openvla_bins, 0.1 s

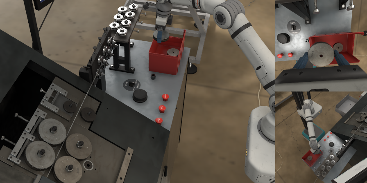R 115 -275 1984, -4 72 70, 25 -67 70, 79. Camera 1389, 0 -72 -70

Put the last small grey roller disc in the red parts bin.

132 124 135 127 130 126 163
